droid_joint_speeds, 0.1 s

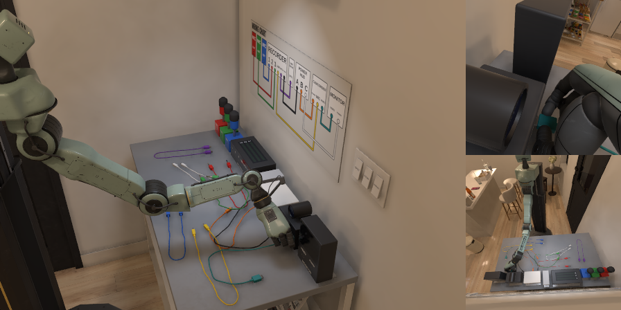R joints -8 43 58 -34 -79 93, 844 -2 828, 36 11 -93, 21 -98 -3, 6, tips 19 39 127, 24 73 131, 8 54 76, -13 52 67. Torso joints 566. Base. Camera 612 -1148 1894, 3 85 -52, 100 -4 -1

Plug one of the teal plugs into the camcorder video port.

[0.00, -0.01, 0.03, 0.00, -0.01, -0.01, 1.00, 0.000, 0.000, 0.000, 0.000, 0.000, 0.000, 0.000, 0.000, 0.000, 0.000, 0.000, 0.000, 0.000, 0.000, 0.000, 0.00]
